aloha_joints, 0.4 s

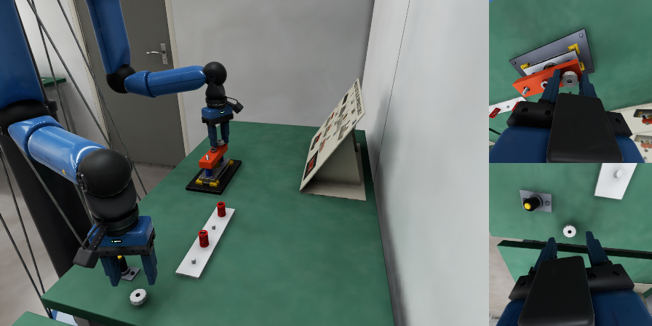R joints 35 -12 105 0 -92 -130, 307 -374 68, 0 0 -100, 100 9 0, 58. L joints -8 -6 106 0 -100 144, 394 174 107, 0 0 -100, 69 72 0, 39. Torso joints 815. Base. Camera 556 -762 512, -7 88 -46, 100 7 -3
[-0.131, -0.108, 1.845, -0.001, -1.738, 2.511, 0.41, 0.607, -0.217, 1.824, -0.001, -1.607, -2.269, 0.61, 0.815, 0.000, 0.000, 0.000]

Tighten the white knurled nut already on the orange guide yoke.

[-0.138, -0.115, 1.847, -0.006, -1.727, 2.777, 0.41, 0.607, -0.217, 1.824, 0.000, -1.607, -2.270, 0.61, 0.815, 0.000, 0.000, 0.000]
